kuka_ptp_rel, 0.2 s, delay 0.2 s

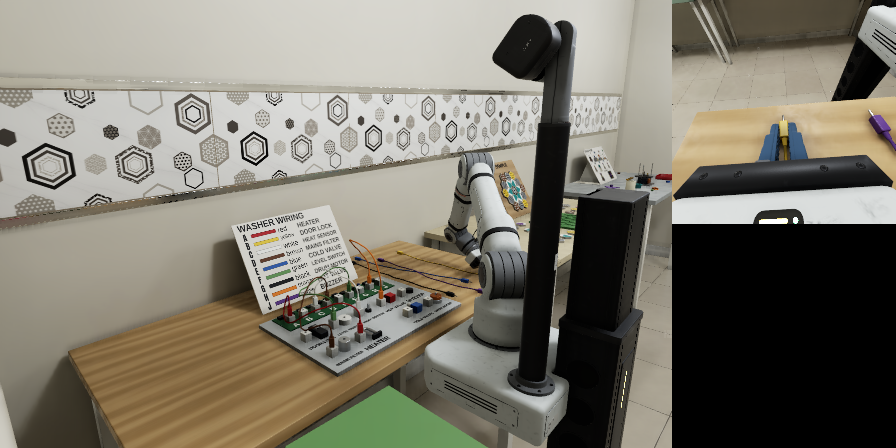R joints 46 52 91 -37 83 -26, 284 -428 839, -82 0 -57, 0 100 0, 12. Torso joints 455. Base. Camera -384 958 1415, 72 -65 -25, -68 -73 -3

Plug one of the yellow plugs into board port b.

PTP_REL {A1 -1.33, A2 -5.21, A3 0.21, A4 3.55, A5 0.80, A6 -1.97}
GRIP(0.0)
